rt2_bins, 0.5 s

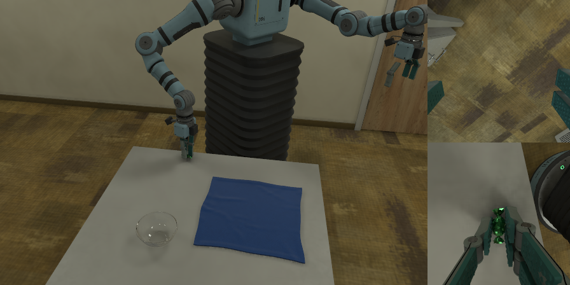R 134 -431 29, 0 -2 -100, -45 89 -1, 15. L 553 212 318, 0 0 -100, 0 100 0, 120. Camera 1122 -1004 834, -68 48 -55, 58 81 0

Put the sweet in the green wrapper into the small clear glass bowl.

0 159 99 183 88 131 94 244 128 128 128 128 128 128 0
